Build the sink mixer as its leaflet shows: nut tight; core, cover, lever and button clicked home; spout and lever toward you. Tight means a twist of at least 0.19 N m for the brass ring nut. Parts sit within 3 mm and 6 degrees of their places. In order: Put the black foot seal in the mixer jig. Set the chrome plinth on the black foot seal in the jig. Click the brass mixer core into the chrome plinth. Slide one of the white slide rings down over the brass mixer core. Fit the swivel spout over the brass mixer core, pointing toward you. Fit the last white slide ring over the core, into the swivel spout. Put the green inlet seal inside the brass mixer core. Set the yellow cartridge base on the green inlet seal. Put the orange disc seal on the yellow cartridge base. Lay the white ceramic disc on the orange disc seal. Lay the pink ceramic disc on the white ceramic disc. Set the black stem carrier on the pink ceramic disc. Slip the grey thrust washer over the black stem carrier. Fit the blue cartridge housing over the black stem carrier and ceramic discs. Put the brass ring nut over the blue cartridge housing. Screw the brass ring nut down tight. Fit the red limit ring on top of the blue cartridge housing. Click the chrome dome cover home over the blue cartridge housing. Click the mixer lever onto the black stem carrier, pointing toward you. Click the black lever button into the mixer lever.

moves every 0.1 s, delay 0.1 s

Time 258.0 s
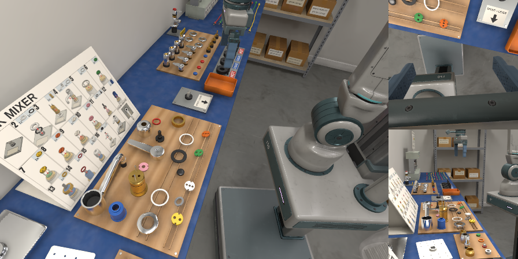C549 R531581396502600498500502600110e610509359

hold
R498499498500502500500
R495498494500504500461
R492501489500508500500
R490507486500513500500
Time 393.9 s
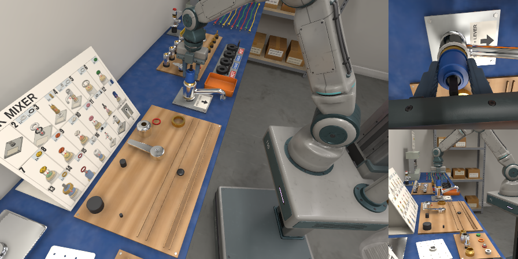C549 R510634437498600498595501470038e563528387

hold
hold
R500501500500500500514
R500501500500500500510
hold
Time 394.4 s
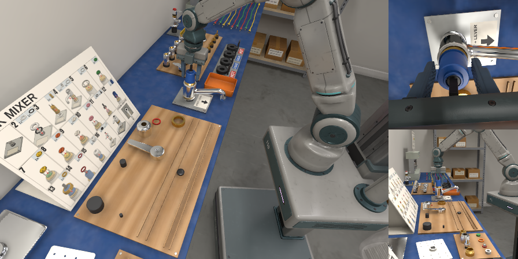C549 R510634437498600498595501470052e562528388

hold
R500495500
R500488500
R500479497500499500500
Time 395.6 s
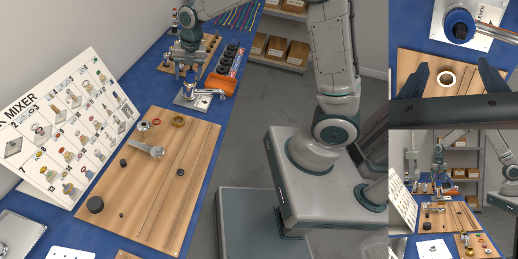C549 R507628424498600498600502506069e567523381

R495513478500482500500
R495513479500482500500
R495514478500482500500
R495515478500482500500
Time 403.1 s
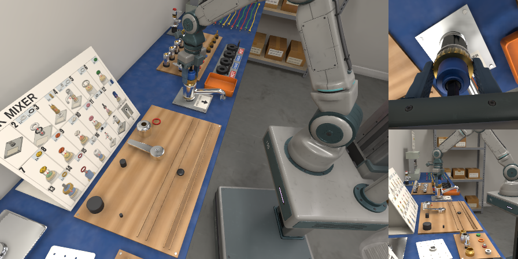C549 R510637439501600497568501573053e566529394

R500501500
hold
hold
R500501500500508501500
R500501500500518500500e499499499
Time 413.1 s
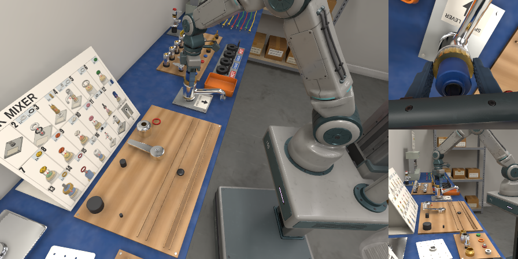C549 R507638436497600501509501400054e555531381

R500498500500542500500
R501498500500531500500
R501498500500517500500
hold
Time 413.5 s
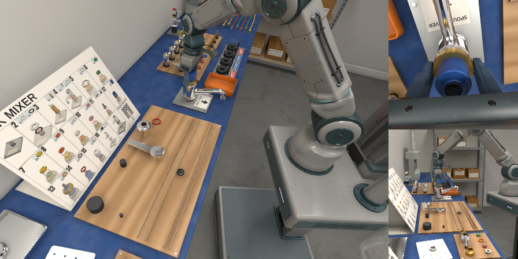C549 R506638436498600502455501411054e551533377

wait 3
R501497500
hold
R501496500
hold
hold
R501499500
hold
hold
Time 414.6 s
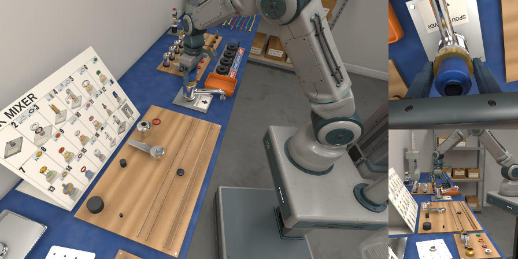C549 R506638436498600502454501411054e551533376

hold
R500500500
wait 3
R500500500500500500515
R501500500500500500509
R501500500500499500500
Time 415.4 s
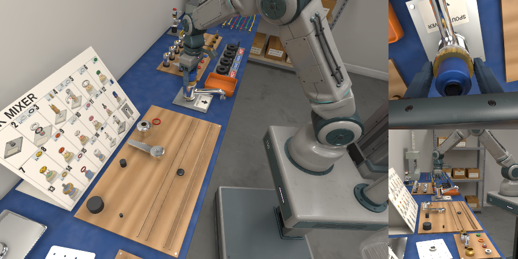C549 R506638436498600502454501411069e551533376

R501499500500492500500
R501498500500482500500
R500498500500467500500
R500499500500455500500
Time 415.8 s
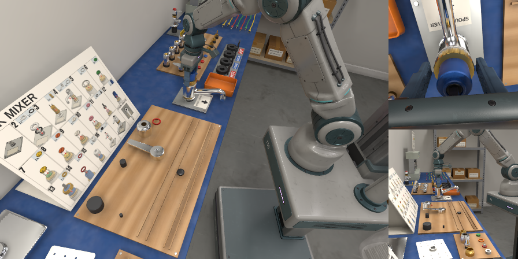C549 R506638436498600502465501406063e552532377

R500499500500450500500
R500500500500448500500
R500500500500448500500
R500500500500448500500
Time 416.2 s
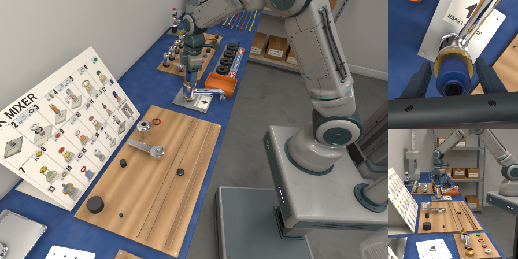C549 R508638436497600501536502407063e556531382

R500500500500448500500
R500500500500448500500
R500500500500449500500
R500500500500449500500
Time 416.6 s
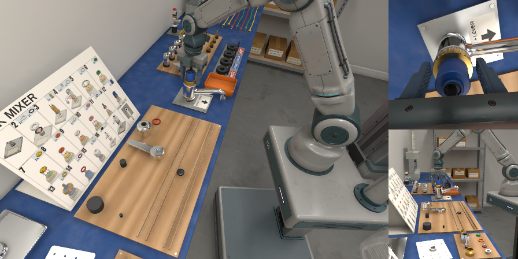C549 R510638436498600499591502459063e560529386

R500499500500448500500
R500499500500448500500
R500500500500448500500e511499514
R500500500500448500500
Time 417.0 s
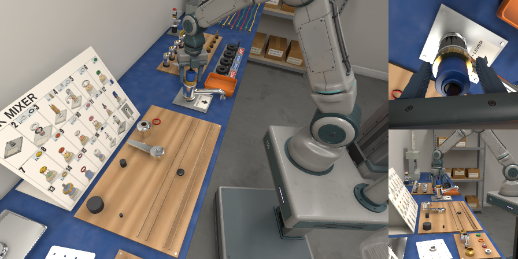C549 R510638438499600498594502534063e564529391

R500500500500448500500
R500500500500448500500
R501500500500448500500
R501500500500449500500
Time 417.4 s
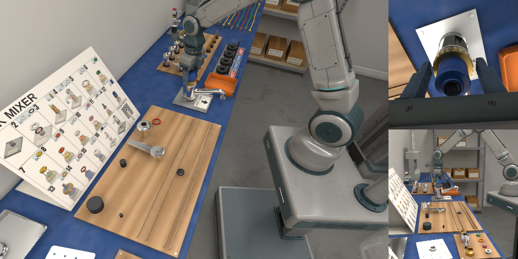C549 R510638440501600498542502591063e568529397

R500500500500449500500
R500500500500448500500
R500500500500448500500
R500500500500448500500
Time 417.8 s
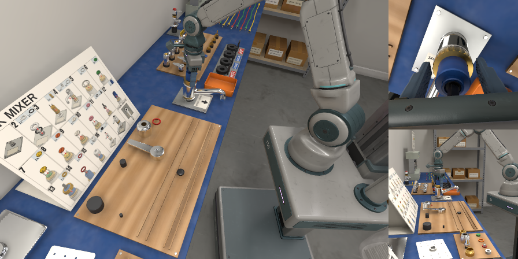C549 R508638441502600499467502594063e572529402

R500500500501448500500
R501500500501448500500e510504515
R501500500500448500500
R500500501500449500500
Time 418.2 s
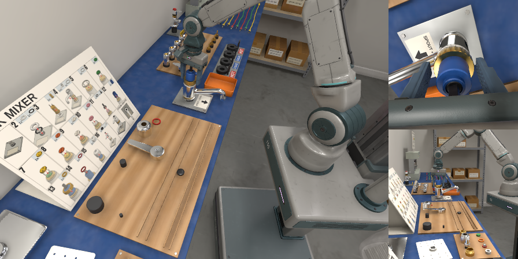C549 R506638440502600502410501544063e576531407

R499500500500449500500
R499500499500450500500
R500500500500458500500
R501500500500469500500
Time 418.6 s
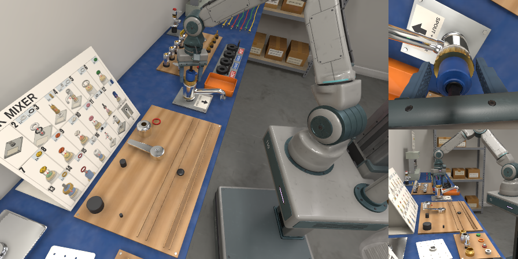C549 R505638438501600503405502470063e580533413

R500500500500483500500
R500500500500494500500
hold
R500500500500500500488
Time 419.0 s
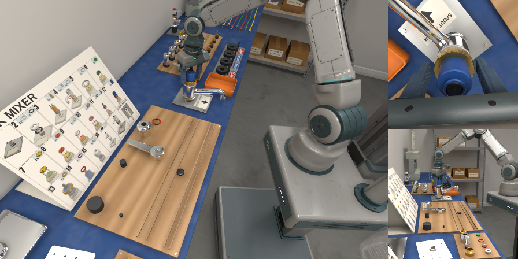C549 R505638437500600503418502443063e581535415

hold
hold
hold
R501500501500501500496
hold
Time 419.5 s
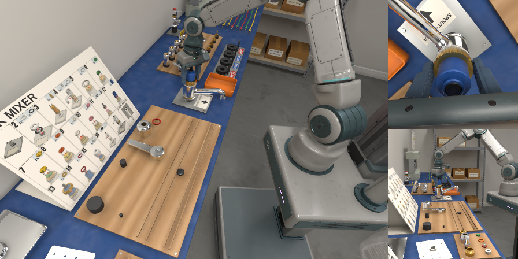C549 R505638437500600503418502442054e581535415

hold
R501500501500508500500
R501500501500519500500
R501500501500534500500
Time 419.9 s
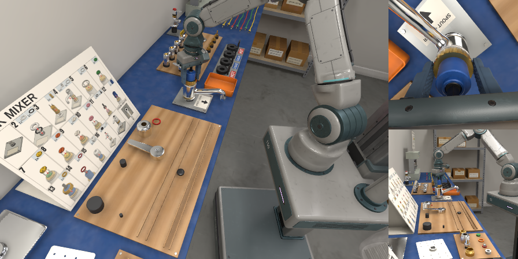C549 R505638437500600503416502446054e581534415

R501500501500546500500
R501500501500551500500
R501500501500552500500
R501500501500553500500
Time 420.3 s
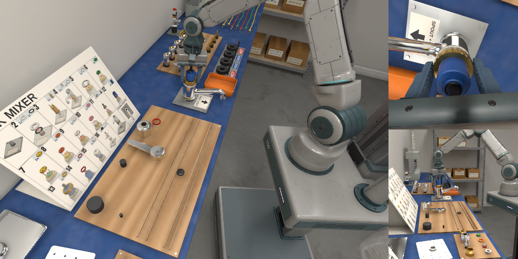C549 R505638439502600502401502513054e576532409

R502500501500553500500
R502500501500553500500e494496488
R502500501500553500500
R502499501500553500500
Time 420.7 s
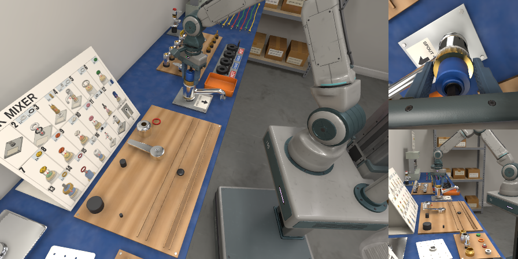C549 R506638440502600500431502573054e574530405

R502499501500553499500
R502499501500553499500
R502499501500553499500
R502499500500553499500
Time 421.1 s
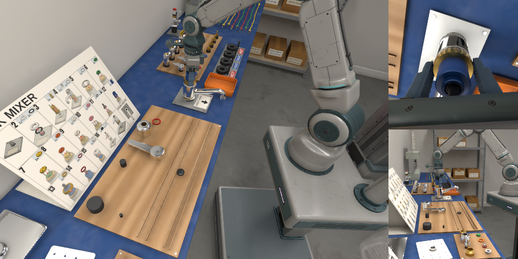C549 R508638441502600498502502600054e570529399

R502499500500554500500
R501499501500553500500
R501499501500553500500
R501499501500553500500e493500491
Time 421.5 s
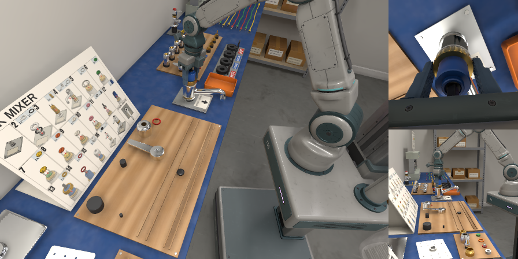C549 R510638439500600497572502570054e566529394

R501499501500553500500
R501499502500553500500
R501499502500553500500
R501499501500553500500
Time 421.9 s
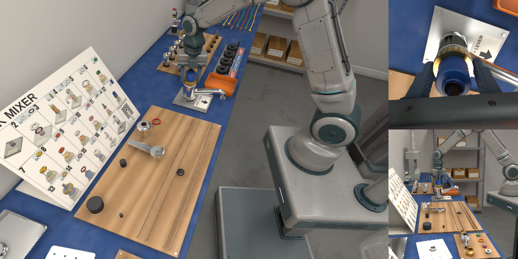C549 R510638437498600498600502499054e562529390

R502499501500553500500
R502499501500553500500
R502499501500553499500
R502499501500553499500
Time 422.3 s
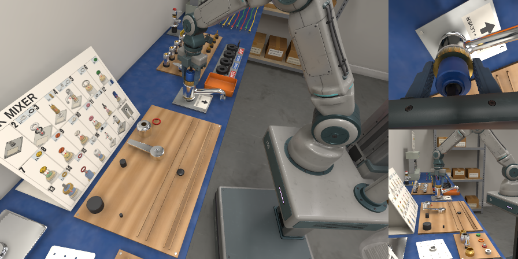C549 R509638436496600499571502429053e558530385

R501499501500553499500
R501499500500553499500
R501499500500551499500e492504489
R501499500500543500500
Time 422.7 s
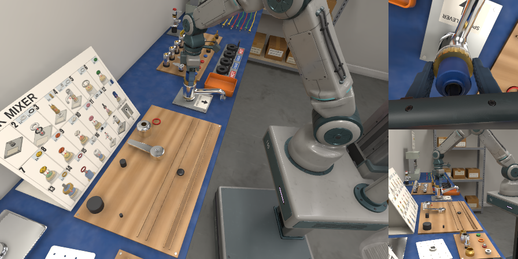C549 R507638436497600501500502400053e553532379

R501499500500532500500
R501499500500518500500
hold
hold
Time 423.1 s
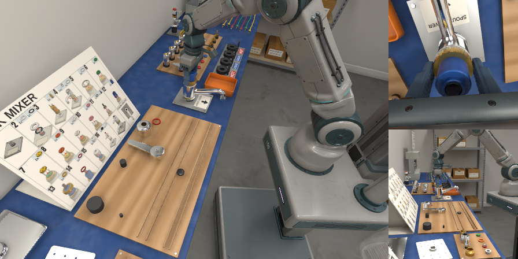C549 R506638436498600503453501412053e551533376

R501499500500500500514
R501499500500500500510
R501499500
hold
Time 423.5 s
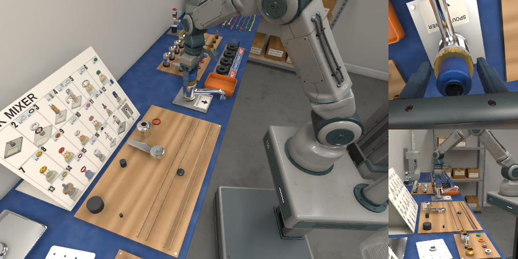C549 R506638436498600503453501412063e551533376

R500500500500498500500
R500501500500491500500
R500501500500482500500
R500501500500468500500
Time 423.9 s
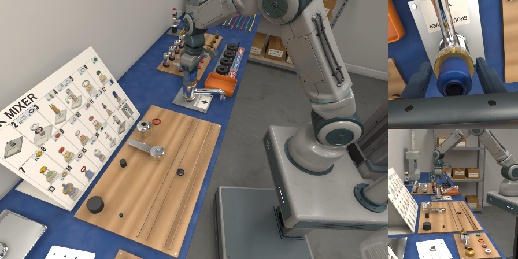C549 R506638436498600502458502409063e551533377

R500500500500455500500
R500499500500449500500
R500500500500448500500
R500500500500448500500
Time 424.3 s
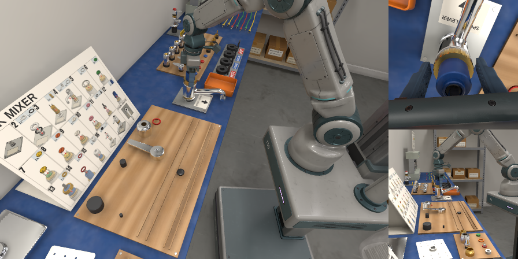C549 R508638436497600501517502402063e555531381

R500500500500449500500
R500499500500449500500
R500500500500448500500
R500500500500448500500
